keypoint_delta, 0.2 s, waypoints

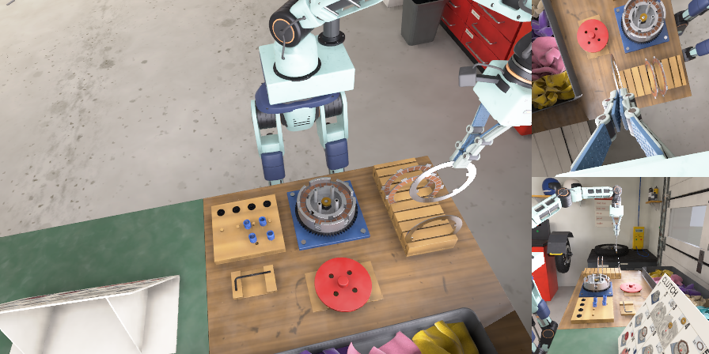R 302 580 476, -26 97 -3, -14 0 99, 1. Base. Camera 903, -10 77 62, 99 13 0

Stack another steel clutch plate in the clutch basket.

R480501503510501492510503483 B500500500
